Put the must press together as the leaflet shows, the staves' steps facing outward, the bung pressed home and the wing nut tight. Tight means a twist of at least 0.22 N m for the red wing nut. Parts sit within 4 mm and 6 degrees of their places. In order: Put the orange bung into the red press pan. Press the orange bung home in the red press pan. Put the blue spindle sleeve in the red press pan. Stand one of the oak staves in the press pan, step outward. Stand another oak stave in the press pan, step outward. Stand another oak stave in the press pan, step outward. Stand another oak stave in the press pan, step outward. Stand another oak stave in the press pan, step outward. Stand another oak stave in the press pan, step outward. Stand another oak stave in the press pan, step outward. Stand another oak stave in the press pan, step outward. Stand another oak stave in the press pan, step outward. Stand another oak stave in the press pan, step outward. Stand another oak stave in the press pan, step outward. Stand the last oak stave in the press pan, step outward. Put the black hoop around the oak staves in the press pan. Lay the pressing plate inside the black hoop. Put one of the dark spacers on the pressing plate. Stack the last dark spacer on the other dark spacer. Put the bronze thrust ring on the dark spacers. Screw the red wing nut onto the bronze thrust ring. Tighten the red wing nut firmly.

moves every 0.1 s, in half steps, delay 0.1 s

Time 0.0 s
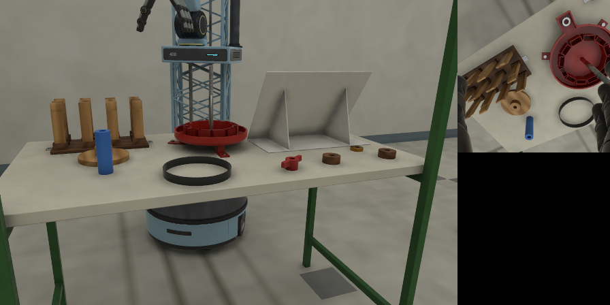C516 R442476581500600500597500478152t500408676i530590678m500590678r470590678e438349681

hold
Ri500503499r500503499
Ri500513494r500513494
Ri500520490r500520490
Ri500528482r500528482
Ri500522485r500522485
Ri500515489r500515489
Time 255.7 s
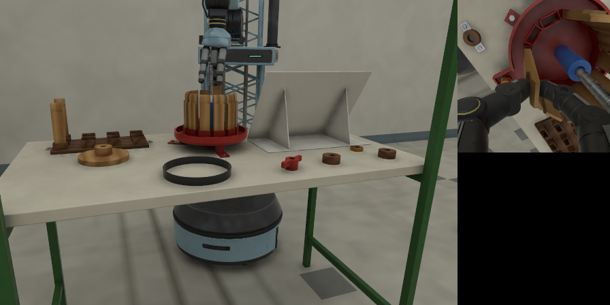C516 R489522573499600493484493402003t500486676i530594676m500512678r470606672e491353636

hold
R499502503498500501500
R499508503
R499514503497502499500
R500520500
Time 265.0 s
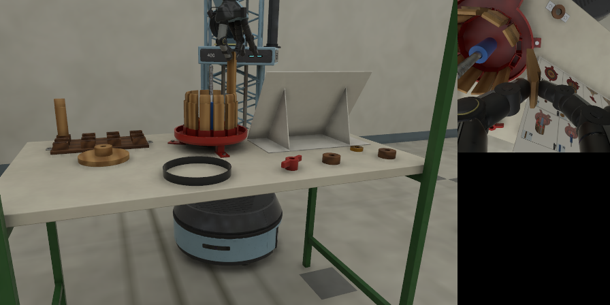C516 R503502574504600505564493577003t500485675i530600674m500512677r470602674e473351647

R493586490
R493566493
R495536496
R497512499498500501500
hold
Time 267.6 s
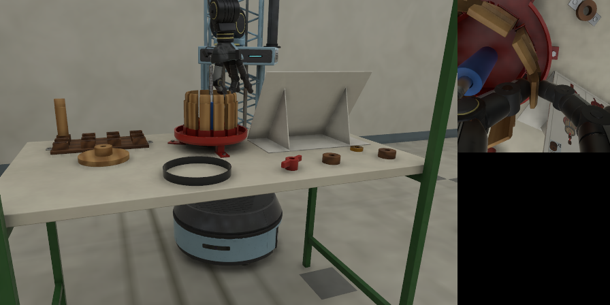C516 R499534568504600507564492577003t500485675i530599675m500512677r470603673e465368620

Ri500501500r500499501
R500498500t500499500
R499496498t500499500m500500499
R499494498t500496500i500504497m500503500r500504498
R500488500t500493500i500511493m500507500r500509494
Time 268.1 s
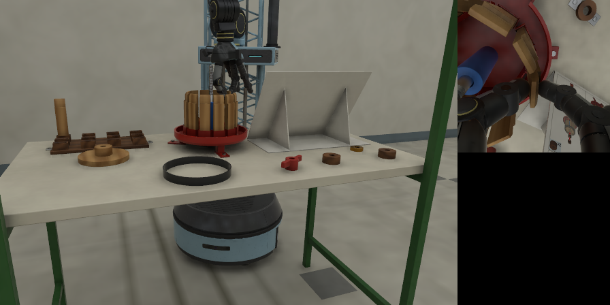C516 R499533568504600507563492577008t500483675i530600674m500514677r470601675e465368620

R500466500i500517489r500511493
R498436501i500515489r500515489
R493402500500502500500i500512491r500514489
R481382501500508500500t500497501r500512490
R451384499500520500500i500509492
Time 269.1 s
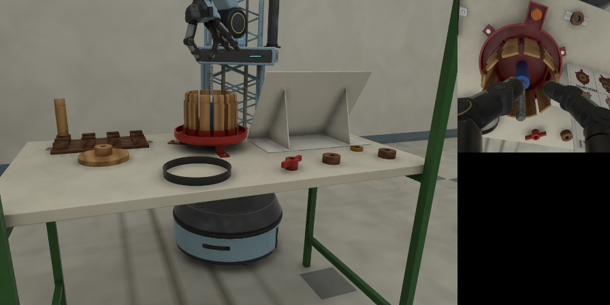C516 R475500569506600504585493552021t500476676i530624658m500521678r470624657e465352650

R364494498500556500500
R364500496501556502500
R363506491501556502500
R364512489501556502500
R366516485499556503500
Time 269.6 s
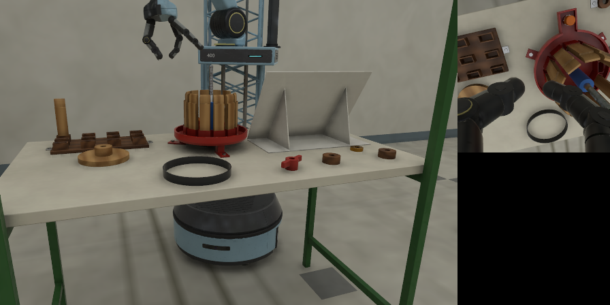C516 R441500568508600501600492505021t500477676i530624657m500521678r470624657e457354652

R367520482499554503500
R369526478499554503500
R371530477499554503500
R371534474499554503500
R373536470499554503500
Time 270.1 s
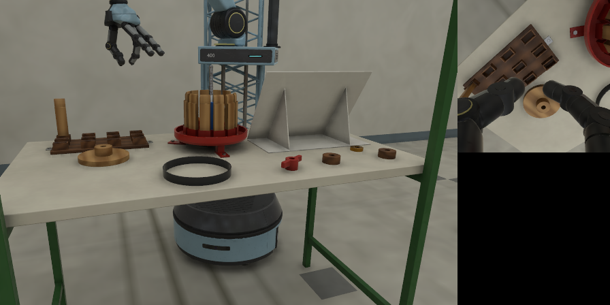C516 R407506563508600498591492458021t500477676i530624657m500521678r470624657e443363646

R375540469499554503500
R377544465499552503500
R379548464499552503500
R380550463499550503500
R385552462499548503500
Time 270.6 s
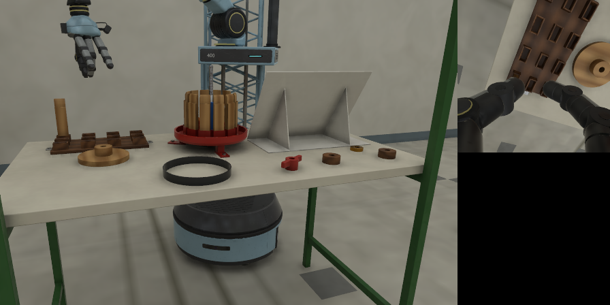C516 R376516555506600496562493422021t500477676i530624657m500521678r470624657e429378635

R393552464498546504500
R422550471498534504500
R452542479498522504500
R480524489
R494508495
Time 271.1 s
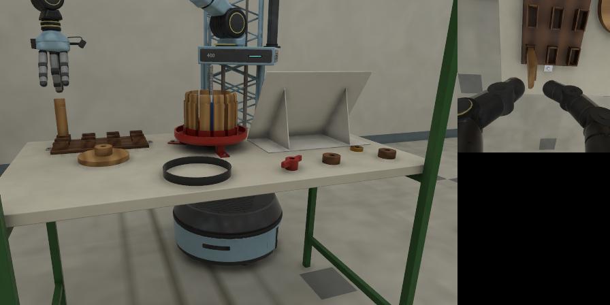C516 R355528548503600494536493407021t500477676i530624657m500521678r470624657e418396625

hold
hold
R503526501500500500500
R503548501t500502500m500499501
R503560501t500505500m500496501
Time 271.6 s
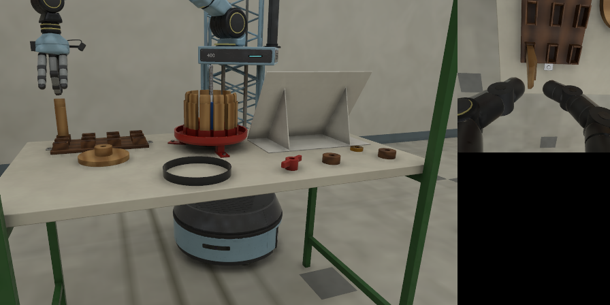C516 R355531548503600494536493407021t500477676i530624657m500521678r470624657e417397624

R500546500t500505500m500496500
R502526503t500505500m500494500
R501510502t500505500m500494500
R500500500t500505500m500495500
Rt500505500m500494500
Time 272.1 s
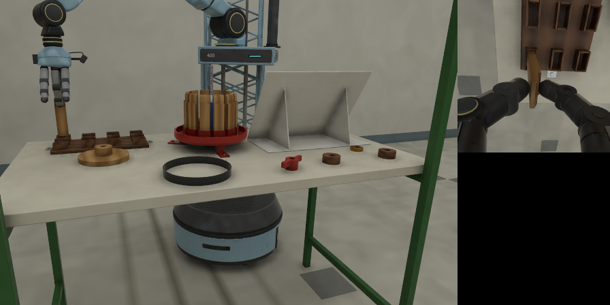C516 R356540548503600494536493407008t500483676i530624657m500515679r470624657e415402622

Rt500502499m500496498
Rt500505497i500496503m500489495r500496503
Rt500509495i500493506m500483492r500493506
R500494500t500511495i500493506m500482492r500492506
R500468500i500492506r500492506
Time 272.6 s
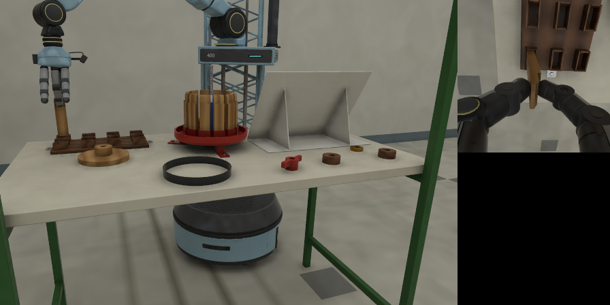C516 R356540548503600494536493407004t500485675i530620661m500512678r470620661e415402622

R503436501i500492506r500492506
R512400504500496500500i500492506r500492505
R527384508500492500500i500492505r500492505
R557390517500484500500i500492505r500492505
R588410527502474499500i500492505r500492505
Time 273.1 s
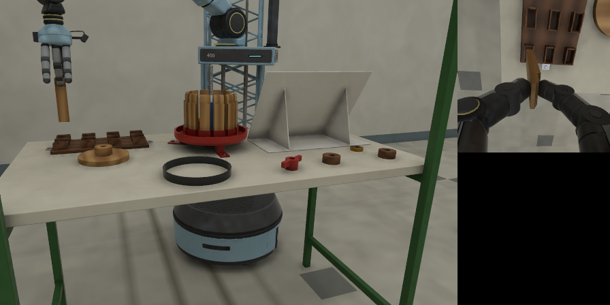C516 R359519549502600493539493408003t500485675i530608670m500512678r470608669e420391627

R610430534502468499500i500492504r500492505
R620442534502466499500i500494503r500491504
R626450535501464497500
R628452532501464497500i500496502r500495502
R627454530502464499500
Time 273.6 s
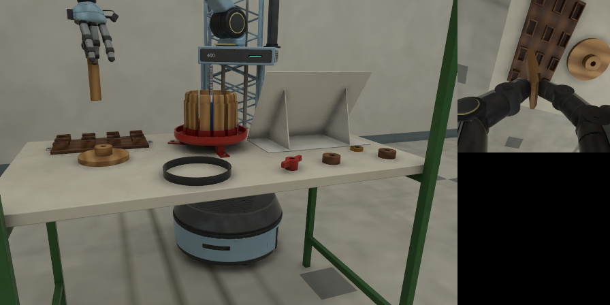C516 R387503557504600494563493423003t500485675i530599674m500512678r470596675e436370639

R629458526502464499500
R632462524502462499500
R631464522502462496500
R633468521502462496500
R634470515501462497500
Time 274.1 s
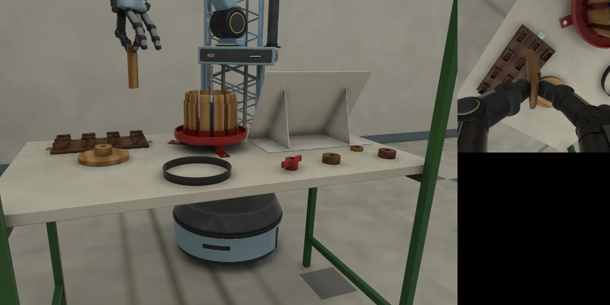C516 R419493564505600496584493447003t500485675i530596676m500512678r470595676e454356650

R637474513502462499500
R638478510502462499500
R638484508502462499500
R636486504501460497500
R636488502501460497500
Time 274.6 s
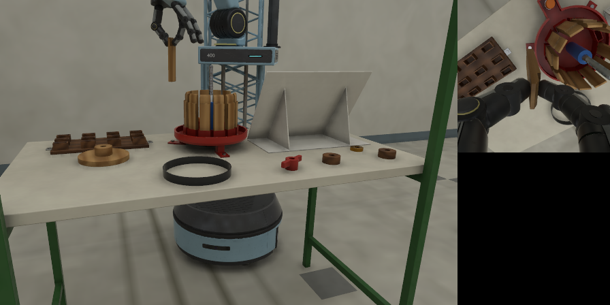C516 R453488567505600498597494477003t500485675i530596676m500512678r470595676e469349657

R637494499501462497500
R639498495501462497500
R639502490501462497500
R637506489502462499500
R634516487502462499500
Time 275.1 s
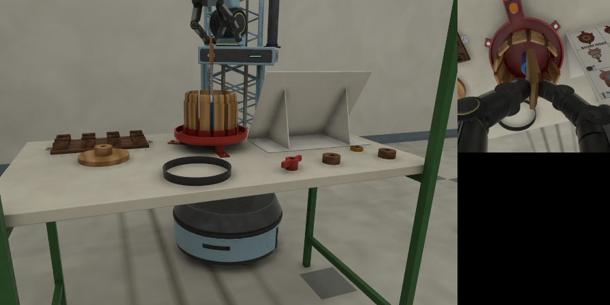C516 R488487566506600501599494510003t500485675i530596676m500512678r470595676e479347658

R620536484499466498500
R598558484499472498500
R561582487501480497500
R529596490501488497500
R503602493499494498500
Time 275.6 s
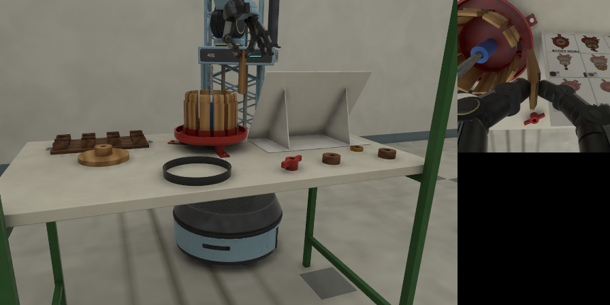C516 R512500563506600503594493534003t500485675i530596676m500512678r470595676e480352643

R491598497
R488584496
R488564496
R492536498
hold
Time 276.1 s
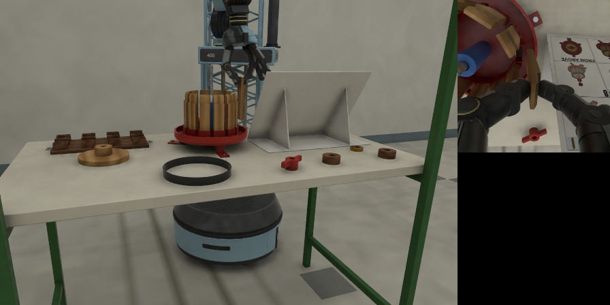C516 R511521562506600503593493536003t500485675i530596676m500512678r470595676e476361626

hold
hold
hold
R478502493499502498500
R459504487501502497500
R463508489
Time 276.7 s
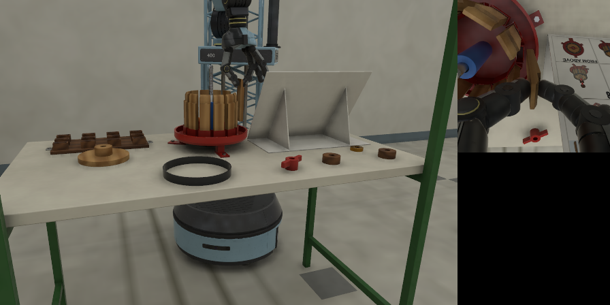C516 R510522562506600502593493536003t500485675i530596676m500512678r470595676e475362625

R485510496
R500514500
R500518500
R497526499
R500532500
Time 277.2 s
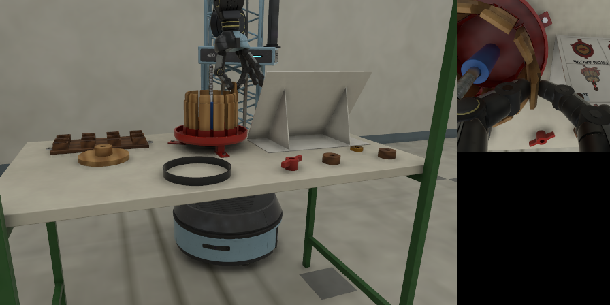C516 R505525560507600503593492535003t500485675i530596676m500512678r470595676e471364622

R503534501
R500532500
R500526500
R500516500
R500506500
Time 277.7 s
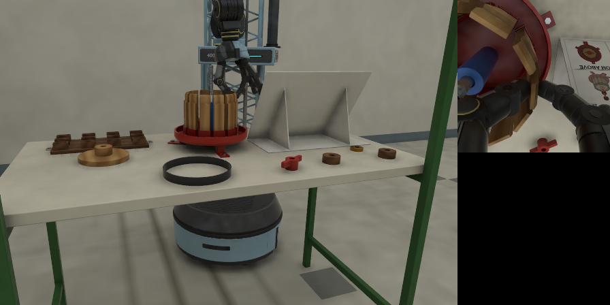C516 R505533560507600503593492535003t500485675i530596676m500512678r470595676e471369617

hold
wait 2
Rt500505498i500499500m500492497
R500500500t500499500i500499500m500501500
R500498500i500501500
Rt500498500i500501500m500501500
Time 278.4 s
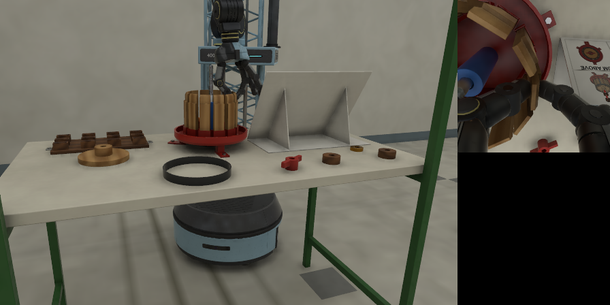C516 R505534560507600503593492535003t500485675i530595676m500512678r470595676e471369616

R500496500m500501500
Rt500499500
R500494500t500495500i500502499m500505500r500502499
R500490500t500492500i500515492m500508499r500514493
R500466500i500520487m500507500r500520489
R500436500t500496500i500520487m500504500r500517490
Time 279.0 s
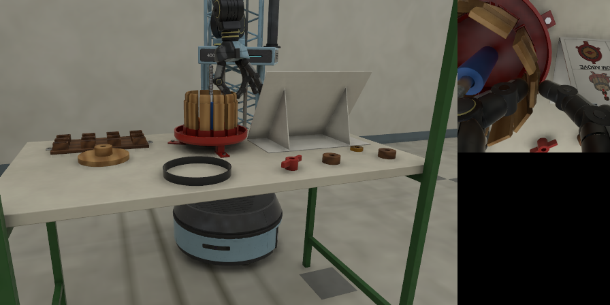C516 R505533560507600503593492535013t500480675i530600674m500517678r470598674e471368617

R496400498i500515489r500515489
R494380492t500498501i500510492r500512491
R485380464r500509493
R479402434i500503497r500505496
R470454402t500500501i500504496
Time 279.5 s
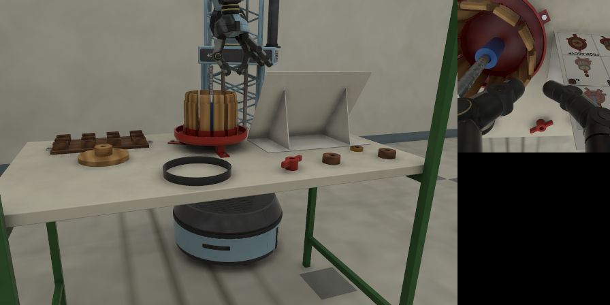C516 R504509558507600502593493535021t500477676i530622660m500521678r470623659e472358633

R465504384501500502500t500501500r500501499
R462540376t500501500
R463552378i500505496
R464558379497500502500i500503497
R462558381i500503497
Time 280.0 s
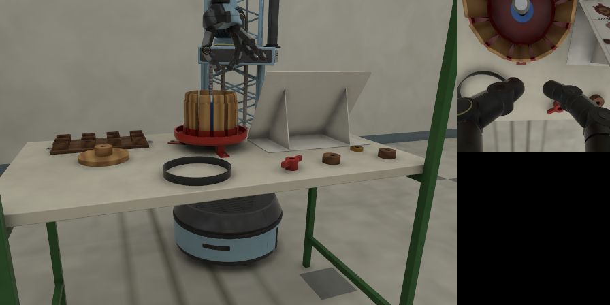C516 R496509530507600503593493535021t500477676i530622659m500521678r470624657e466370617

R464558379i500501499
R462558381498500504500
R461558379
R462560381
R465564384
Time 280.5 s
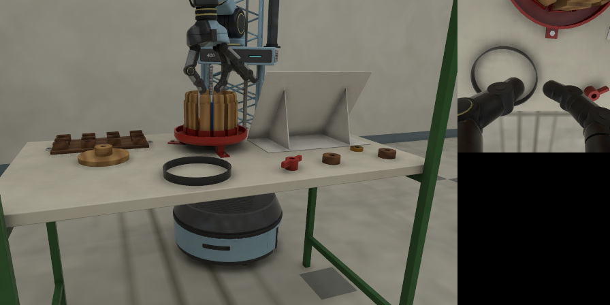C516 R487523501505600503593494535021t500477676i530625656m500521678r470624657e463393595

R465570391495500503500
R472582413
R482590437
R489598466
R496600483
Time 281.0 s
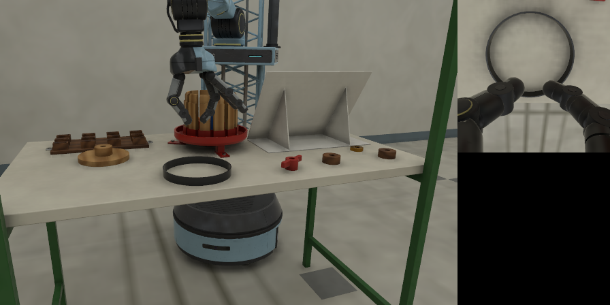C516 R480541477504600503593495535021t500477676i530625657m500521678r470624657e464422578

R498588497
R500566500
R500536500
hold
hold
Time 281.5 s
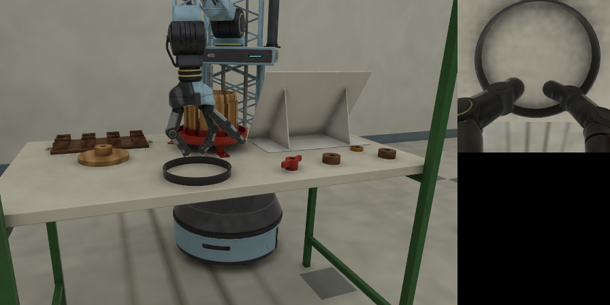C516 R479560475504600502593496535021t500477676i530625657m500521678r470624657e465434574

hold
Rt500495501m500505502
Rt500471505i500498502m500529505r500499501
Rt500437500i500496503m500565499r500497502
Rt500420486i500494503m500584484r500496502
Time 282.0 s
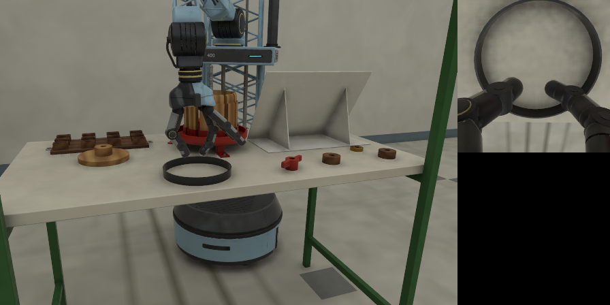C516 R479560474503600501593496535034t500471678i530625657m500528680r470624657e465434574

Rt500431478i500496501m500563482r500495502
Rt500453477i500498500m500537484
Rt500475484m500518489
hold
hold
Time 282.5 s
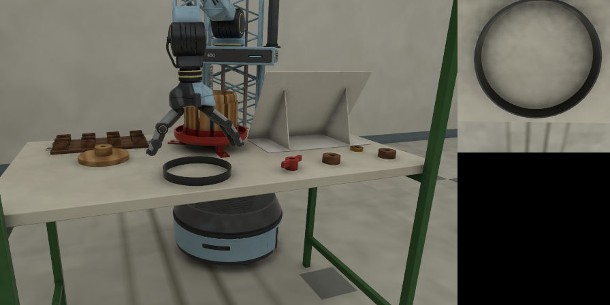C516 R479560475503600501593496535152t500385660i530619660m500614664r470618660e465434574

Rm500502498
hold
R502512503t500504504i500496502m500496502r500496502
R510534510t500503503i500499501m500499501r500499501
R512550514t500510507i500496503m500496503r500496503
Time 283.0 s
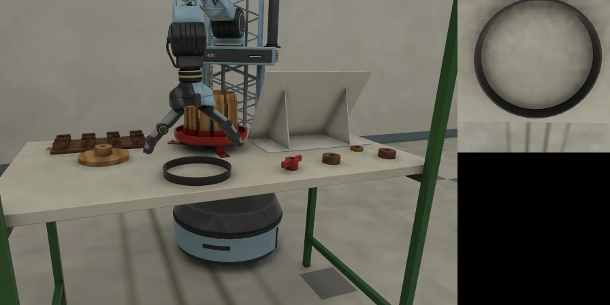C516 R479561475503600501593496535152t500381657i530618660m500618661r470617661e465434574

R510554510t500503502i500497501m500498500r500497501
R502546503t500505503i500499500m500500499r500499500
R500542500t500509506i500497502m500498501r500497502
R500532500t500500501i500498501m500498501r500498501
R500518500t500502503i500494504m500494504r500494504
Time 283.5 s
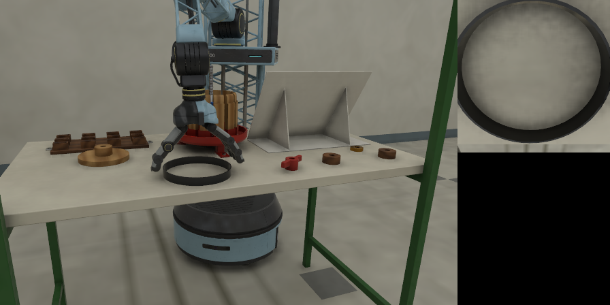C516 R481573476503600502593496535152t500389662i530614662m500615662r470614663e466441572

Rt500503504i500492506m500492506r500492506
Rt500509506i500490507m500490507r500490507
Rt500508505i500489508m500489508r500489508
Rt500503501i500494504m500494504r500494504
R501500502i500495503m500499500r500495503
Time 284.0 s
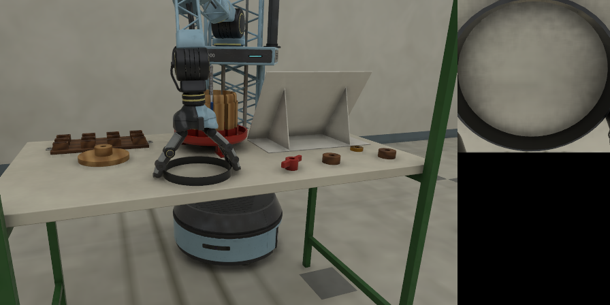C516 R481575476503600501593496535152t500393667i530603670m500606669r470602671e466442572

Rt500506504i500498501m500495502r500499501
Rt500516508i500494502m500491504r500494502
Rt500525512i500489505m500486507r500490504
Rt500526512i500488505m500485507r500489505
R501498502r500489505
R501494502
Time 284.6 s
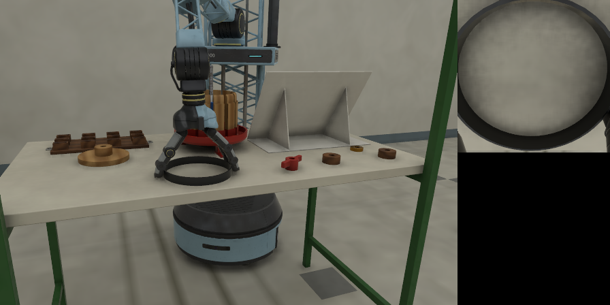C516 R481575476503600501593496535152t500395668i530601672m500605669r470600672e466442572

R500488500
R499468498
R499442498
R500408500
R500380500
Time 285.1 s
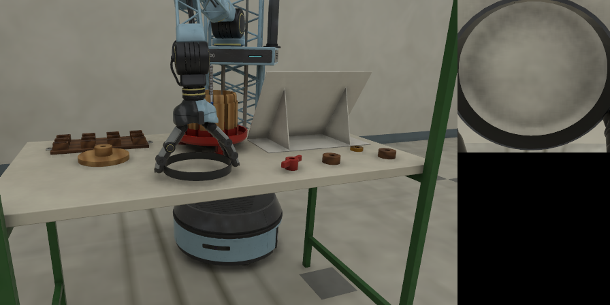C516 R481569476503600501593496535152t500396668i530601672m500605669r470600672e466438573

R499362503
R500356507e492414534
R503360522
R501364538t500523510m500484507
R504372560
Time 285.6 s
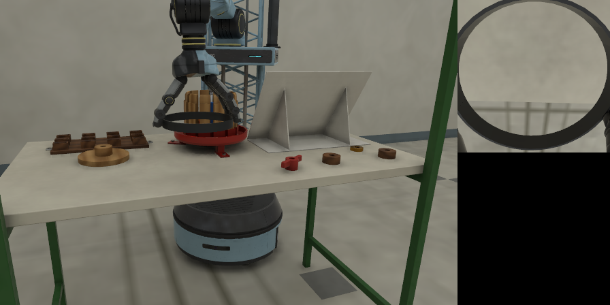C516 R481537478503600501593497535152t500396668i530601672m500605669r470600672e464417581

R505382579
R507400599
R507416614
R509434624
R510446631
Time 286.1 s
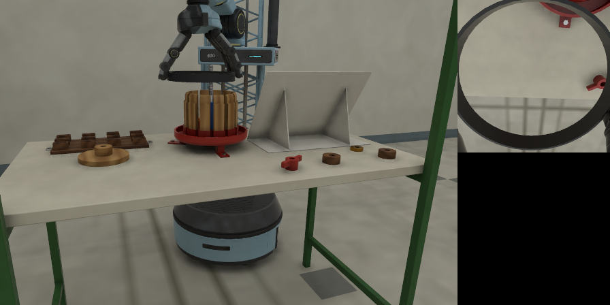C516 R482511499503600500593497535152t500396668i530601672m500605669r470600672e463388600

R510456636
R510460636
R508468637
R508478637
R508506623m500483508
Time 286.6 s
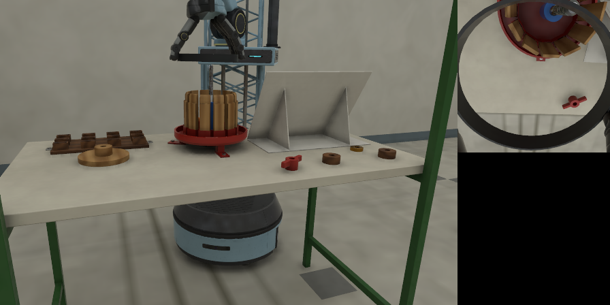C516 R484500532503600500593497535152t500396668i530601672m500605669r470600672e465365625

R507544592
R504580555
R502598525
R501594509
R501578502
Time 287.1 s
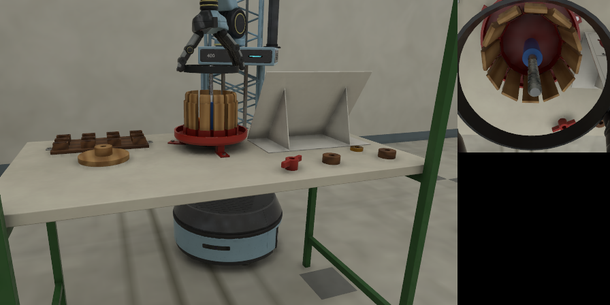C516 R486513552503600501594496535152t500396668i530601672m500605669r470600672e466361631

R501550502
R499522503
hold
hold
R500498500500498500500
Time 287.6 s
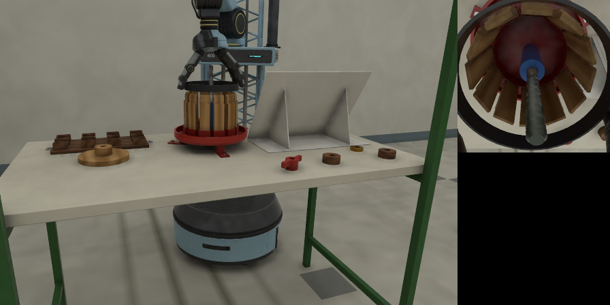C516 R486525552503600501594496535152t500396668i530601672m500605669r470600672e464367623

hold
hold
R499510498
R496524498
R496532498501500502500
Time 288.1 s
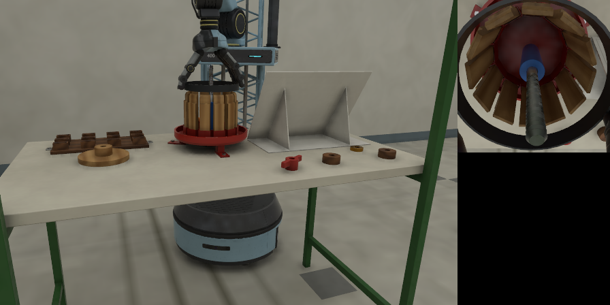C516 R486525552503600501593496536152t500396668i530601672m500605669r470600672e464367623

R497532499t500522510m500482508r500490504
R501530502
R501528502
R500518500
hold
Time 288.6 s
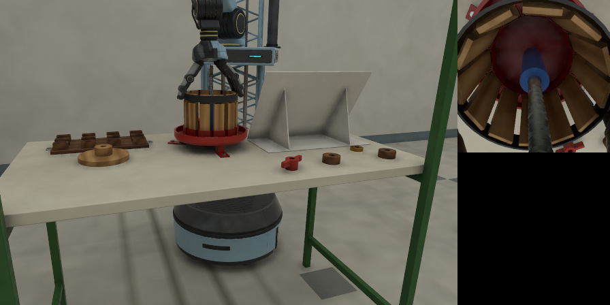C516 R485534552503600502593497536152t500396668i530601672m500605669r470600672e463371617

hold
R500502500t500516508i500491504m500486507r500492504
Rt500505503i500497501m500495502r500497501
Rt500499500i500501500m500501500r500501500
Rt500500499i500501499m500501499r500501499
Rt500500499i500501499m500501499r500501499
Rt500500499i500501499r500501499
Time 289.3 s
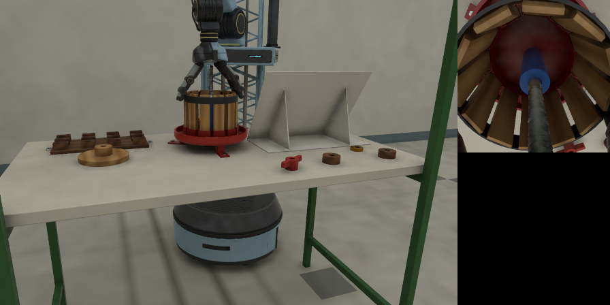C516 R485534552503600502593497536152t500393667i530602671m500607668r470602671e464372616

Rt500497498i500503498m500503498r500503498
Rt500492495i500509493m500507495r500509493
Rt500488491i500512492m500509494r500512492
Rt500492493m500506495
Rt500496496m500503498
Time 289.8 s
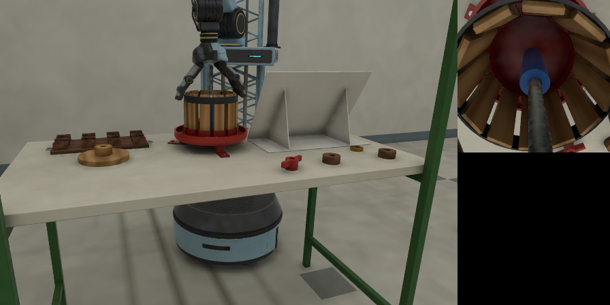C516 R485535552503600502593497536152t500387663i530610665m500612664r470609666e463372616

hold
hold
R498494501
R500484500
R497460495
R493440483
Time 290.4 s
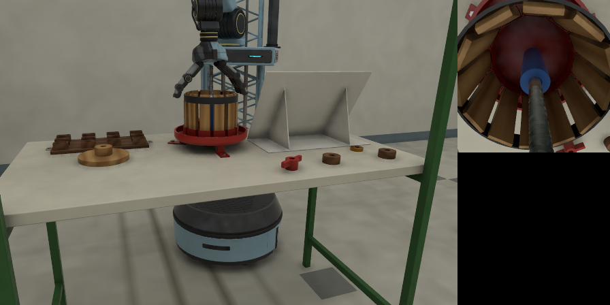C516 R485533552503600502593497536152t500384659i530615662m500615662r470614662e464371617

R476434446
R456442411
R441456388
R430466386
R417480392
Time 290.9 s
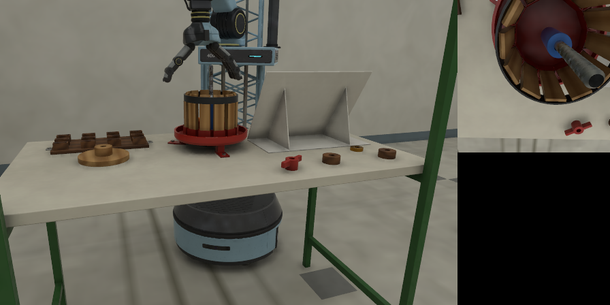C516 R478519537503600502593497536152t500384659i530615662m500615662r470614662e460371619

R406496397
R397516408
R391530422
R386546439
R385560452
